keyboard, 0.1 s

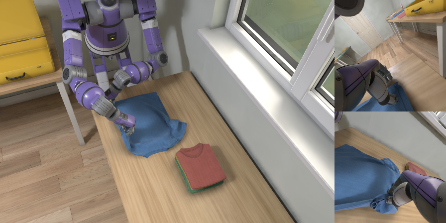R -161 1112 790, -9 100 -1, 99 9 9, 0, tips 15 41 125, 22 50 126, 8 50 126, -12 47 121. L -297 1196 1001, 0 100 0, 90 0 44, 44, tips 15 -18 124, 21 -77 125, 4 -76 125, -12 -77 122. Base. Camera 2013, 3 77 63, 100 -3 0

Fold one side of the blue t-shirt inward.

L> f1
